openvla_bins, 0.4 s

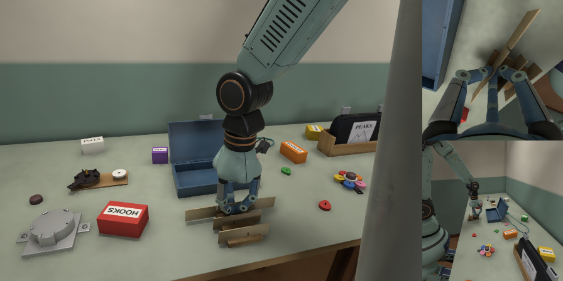R 46 142 529, -4 90 44, 26 44 -86, 0, tips 0 -9 146, 5 3 145, -5 3 145. Base. Camera 386, 4 -90 -44

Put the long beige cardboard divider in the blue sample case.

128 126 127 128 128 128 72 128 128 128 128 128 128 129 128 129 128 128 128
